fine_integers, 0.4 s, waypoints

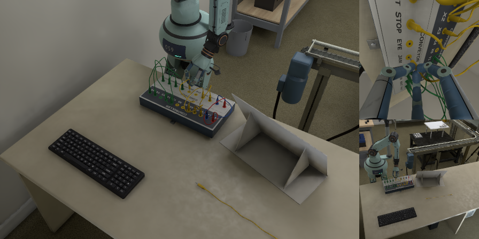R 267 216 111, 56 -22 -80, 73 -34 60, 8, tips 0 -18 147, 9 -3 142, -8 -3 142. Base. Camera 1338 881 1147, -58 -39 -71, -56 83 0
26698,21568,11109,21589,13969,4938,775,0,-1785,14726,913,-266,14191,-787,-253,14151,0,0,0

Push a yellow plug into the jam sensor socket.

26722,21529,10471,21646,14005,4931,837,0,-1645,14685,-754,-489,13159,865,-473,13100,-1,-3,0
